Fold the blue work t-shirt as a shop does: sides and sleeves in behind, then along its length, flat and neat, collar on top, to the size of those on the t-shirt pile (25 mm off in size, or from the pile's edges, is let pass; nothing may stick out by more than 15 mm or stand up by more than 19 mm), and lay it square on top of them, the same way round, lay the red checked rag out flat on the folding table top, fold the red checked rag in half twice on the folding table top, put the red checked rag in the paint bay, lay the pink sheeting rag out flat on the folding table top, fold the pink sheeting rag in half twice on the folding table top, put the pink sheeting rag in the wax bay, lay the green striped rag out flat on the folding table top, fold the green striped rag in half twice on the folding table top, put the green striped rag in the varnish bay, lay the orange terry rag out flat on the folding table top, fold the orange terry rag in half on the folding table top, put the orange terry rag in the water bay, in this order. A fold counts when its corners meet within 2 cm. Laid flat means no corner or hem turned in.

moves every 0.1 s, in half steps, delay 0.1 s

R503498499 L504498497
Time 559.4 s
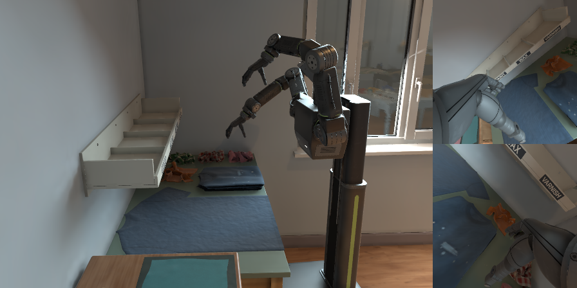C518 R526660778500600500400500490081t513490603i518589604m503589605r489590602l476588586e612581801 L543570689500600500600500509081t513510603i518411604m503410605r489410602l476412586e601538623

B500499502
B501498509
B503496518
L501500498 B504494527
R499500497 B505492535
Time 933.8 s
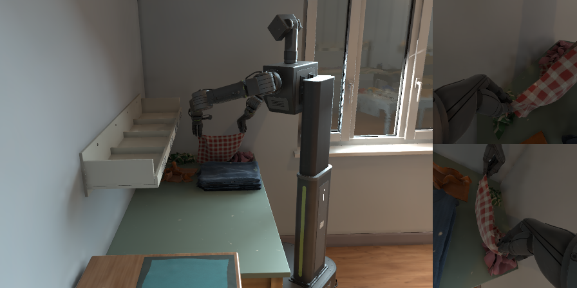C518 R537658803509599493424511565000t514540604i519544606m504539606r490539603l477540592e598590846 L472661801499600500502500400000t512467605i518457606m504459606r490461602l477460592e482590709

R501438498e500440500 L503438499e502442505
R503444499e498442499 L501444498e502444505
R503454499e498446499 L503452499e503450508
R503468499e498460499 L503466499e503464508
R501480498
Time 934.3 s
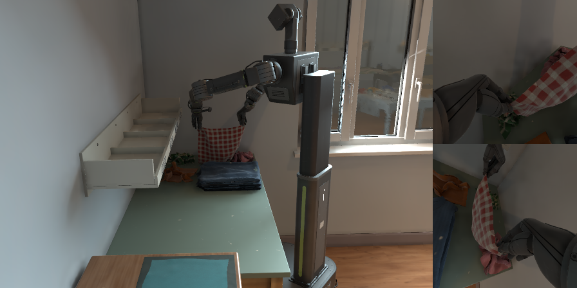C518 R537648803509599493424511565000t514540604i519544606m504539606r490539603l477540592e598579846 L472650801499600500501500400000t512467605i518457606m504459606r490461602l477460592e483579710

hold
hold
hold
R503498499 L502496496
hold
hold
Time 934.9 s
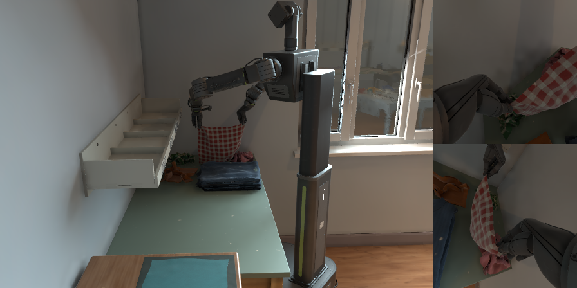C518 R537647803509599493424511565000t514540604i519544606m504539606r490539603l477540592e598578846 L472650801499600500502500400000t512467605i518457606m504459606r490461602l477460592e483578709

hold
hold
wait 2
B496502500
B485505502
B473509503
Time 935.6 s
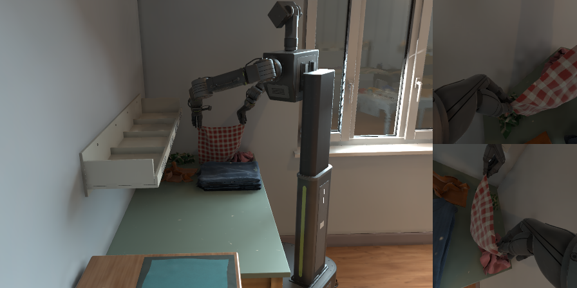C518 R538647801509599492424512564000t514540604i519544606m504539606r490539603l477540592e599578844 L473651800500600499502499400000t512467605i518457606m504459606r490461602l477460592e484578707

B470511503
B478509502
hold
hold
hold
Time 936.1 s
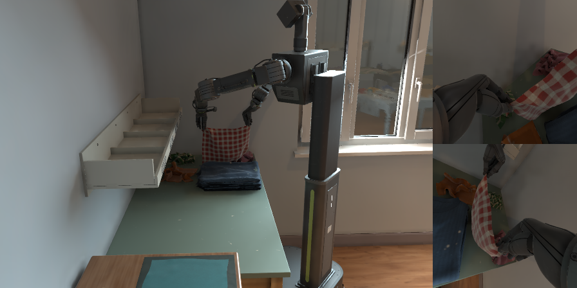C518 R543647791509599493424511564000t514540604i519544606m504539606r490539603l477540592e603578835 L478650789499600500502500400000t512467605i518457606m504459606r490461602l477460592e489578698

hold
hold
hold
hold
hold
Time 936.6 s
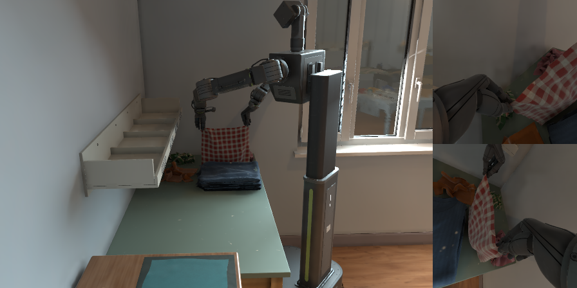C518 R543647791508599493424511564000t514540604i519544606m504539606r490539603l477540592e603578836 L478650789499600500502500400000t512467605i518457606m504459606r490461602l477460592e489578698

L500502504498500499500
hold
hold
hold
hold
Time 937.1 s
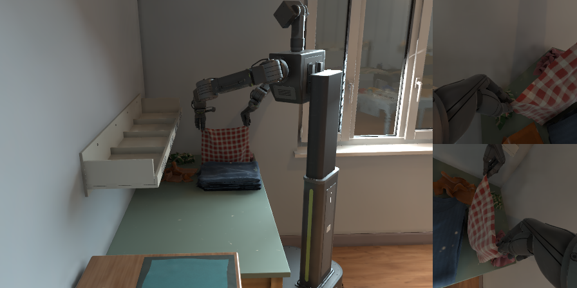C518 R543647792509599493424511564000t514540604i519544606m504539606r490539603l477540592e603578836 L478650790500600499502499400000t512467605i518457606m504459606r490461602l477460592e489578698

hold
hold
hold
hold
R501492498501498503500 L504490497502498501500
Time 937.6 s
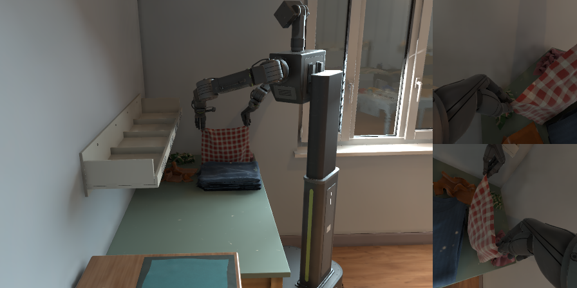C518 R543647792509599493424511564000t514540604i519544606m504539606r490539603l477540592e603578836 L478650790500600499502499400000t512467605i518457606m504459606r490461602l477460592e489578698

R499482497503494504500e494478504 L504478495504496500500
R496468498506490507500e487460505 L504462491506494501500
R493454497508484511500e483442508 L502448486509492500500
R490442498510480516500e481426507 L499434478511488501500
R486432498511476518500e484416506 L499422473515486500500
